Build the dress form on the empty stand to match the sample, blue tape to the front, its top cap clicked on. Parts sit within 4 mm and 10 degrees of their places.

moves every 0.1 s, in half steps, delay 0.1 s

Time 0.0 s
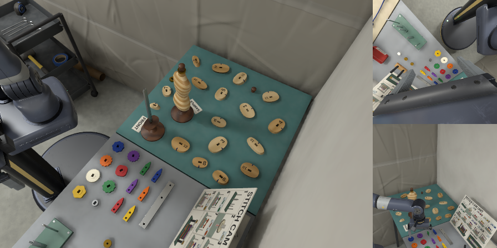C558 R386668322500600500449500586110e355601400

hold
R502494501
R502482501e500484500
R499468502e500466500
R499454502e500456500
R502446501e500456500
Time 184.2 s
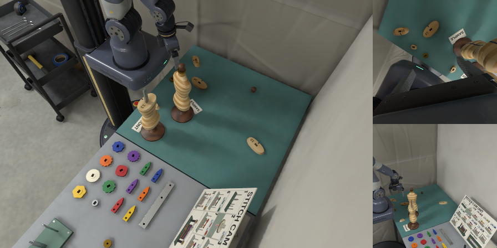C558 R491703459514599506540500408108e442576469

R566580521506468490500
R561580515505474491500
R554576507505478494500
R548570502504480495500
R544566498502484494500
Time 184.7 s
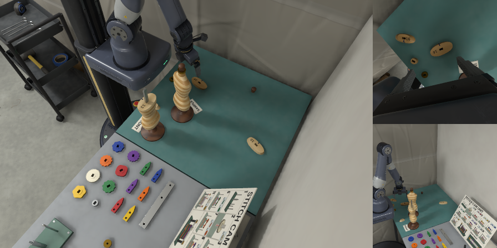C558 R508725465517597515563501423108e482587460

R538560495502486494500
R528548495503490497500
R518534497501494498500
R510520498501496498500
R504510498
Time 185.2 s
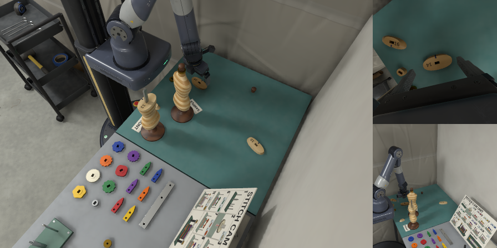C558 R516738464518597518571500430108e497598455

R500506497
hold
hold
hold
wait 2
R497500500
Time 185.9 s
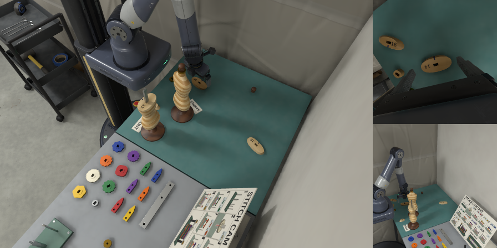C558 R517739464518597519571500430108e498599455

hold
hold
hold
R500506500500502500500
R500516500500504500500
R500524500
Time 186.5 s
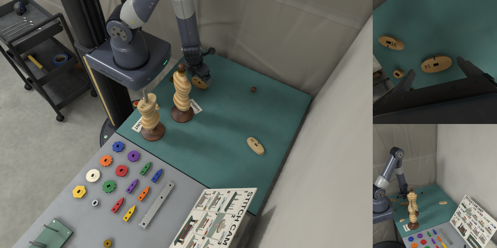C558 R517741464518597519571500429108e500600455

R500526500498504499500
R500522500
R500518500
R501512498
R498506499
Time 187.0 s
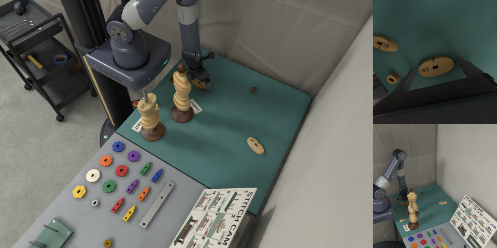C558 R517747464519597518569500428108e506606454

R497502500
R497502500
hold
hold
R498498499500500500478
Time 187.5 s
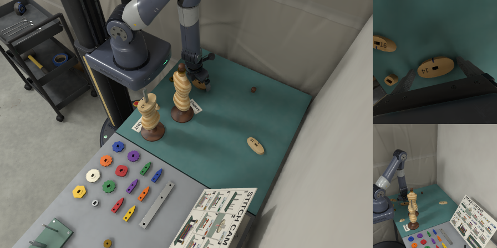C558 R517748464519597518569500428108e506606454

hold
R500500500
hold
hold
hold
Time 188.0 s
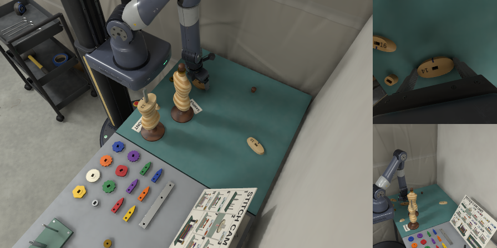C558 R517748464519597518569500428091e506606454

R498498499500500500494
R498490499
R498480499
R497466500501498498500
R496454499504498498500
R494442498505498497500
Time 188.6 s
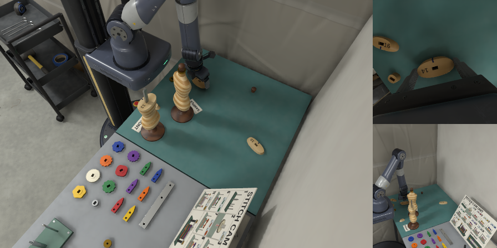C558 R517742464519596518570500428090e500600454

R491440495504496495500
R488446495504496495500
R488460495504496498500
R493478496
hold
